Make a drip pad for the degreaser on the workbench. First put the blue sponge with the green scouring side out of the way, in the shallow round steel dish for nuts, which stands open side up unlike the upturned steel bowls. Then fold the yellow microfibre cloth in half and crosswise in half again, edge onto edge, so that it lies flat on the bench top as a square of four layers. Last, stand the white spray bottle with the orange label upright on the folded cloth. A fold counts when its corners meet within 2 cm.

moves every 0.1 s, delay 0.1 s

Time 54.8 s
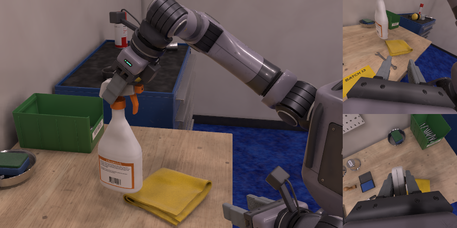C525 R472579446449582526546501589032e520555498 L530613398457536582588500547045e611606309

R548500519501523499500e523475507
R544502518501522499500e525474506
R539506515500520500500e522480505
R527513510500513499500
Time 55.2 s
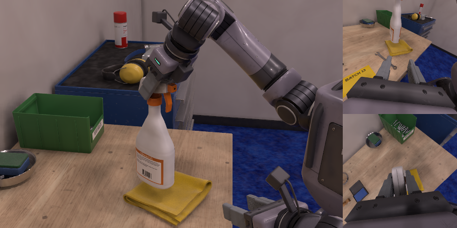C525 R491581454460582541572501569032e529546501 L531613398457536582588500547045e611606309

R514518504
R505512501
R502503500501500500500
hold
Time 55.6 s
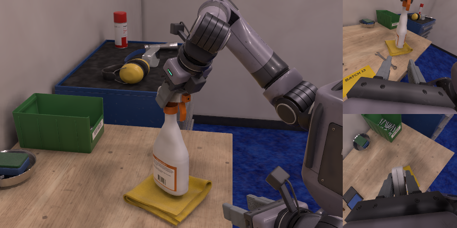C525 R496587456463582544577501564032e529547503 L530613398457537582588500547045e611606309

hold
hold
hold
hold
